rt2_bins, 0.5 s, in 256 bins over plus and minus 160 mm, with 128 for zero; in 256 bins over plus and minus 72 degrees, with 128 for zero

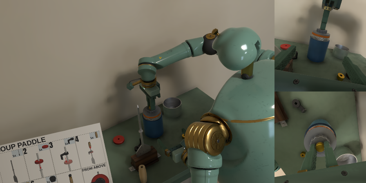R 542 30 160, 0 0 -100, 95 -32 0, 18. L 374 87 111, 95 -32 0, -32 -95 0, 110. Base. Camera -437 948 1223, 61 -53 -59, -71 -70 -10

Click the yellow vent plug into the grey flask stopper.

0 128 128 126 128 128 128 166 128 128 128 128 128 128 0 128 128 128
